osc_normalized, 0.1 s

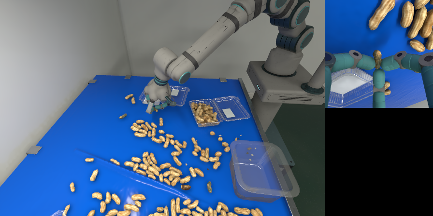R 698 329 843, 28 -8 -96, 92 29 25, 11, tips 0 -17 160, 12 8 161, -13 7 160. Camera 541 916 1384, 14 -73 -67, -99 -14 -5

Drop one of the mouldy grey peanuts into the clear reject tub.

[0.000, 0.000, 0.000, 0.000, 0.000, 0.000, 0.93, 0.000, 0.000, 0.000, 0.000, 0.000, 0.000, 0.000, 0.000, 0.000]
